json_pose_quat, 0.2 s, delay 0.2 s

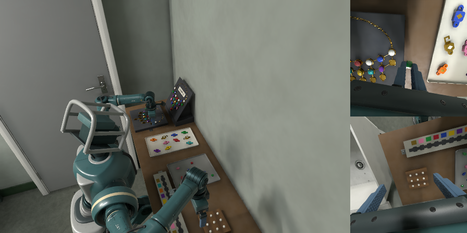R 353 -326 237, 0 0 -100, 0 100 0, 110. L 355 460 66, 1 -1 -100, -17 -98 1, 13. Base. Camera 157 -792 1124, 21 75 -63, 95 -31 -5
{"right": {"position": [0.353, -0.326, 0.237], "rotation": [0.000, 0.000, 1.000, 0.001], "gripper": 0.110}, "left": {"position": [0.355, 0.460, 0.066], "rotation": [0.006, 0.996, -0.088, 0.004], "gripper": 0.013}, "base": [0.000, 0.000, 0.000]}

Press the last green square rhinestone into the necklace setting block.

{"left": {"position": [0.344, 0.502, 0.065], "rotation": [0.003, 1.000, -0.007, 0.002], "gripper": 0.000}}
